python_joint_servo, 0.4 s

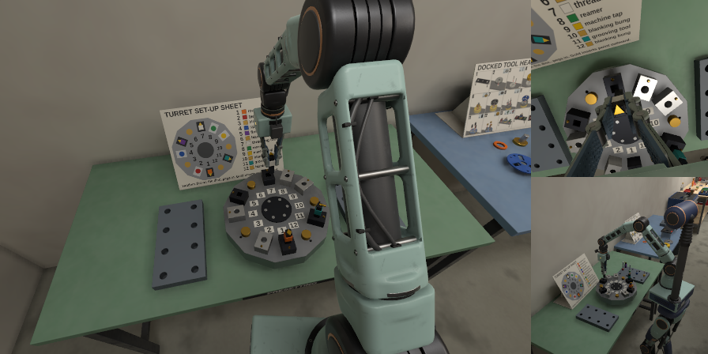R joints -14 39 1 89 -1 53 -1, 562 137 159, -1 0 -100, 27 -96 0, 19. Torso joints 440. Base. Camera -1 138 723, 65 2 -76, 3 -100 0
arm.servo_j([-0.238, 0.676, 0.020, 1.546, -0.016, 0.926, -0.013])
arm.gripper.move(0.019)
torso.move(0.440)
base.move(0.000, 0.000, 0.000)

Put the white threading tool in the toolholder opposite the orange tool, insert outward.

arm.servo_j([-0.260, 0.706, 0.012, 1.524, -0.009, 0.916, 0.038])
arm.gripper.move(0.009)
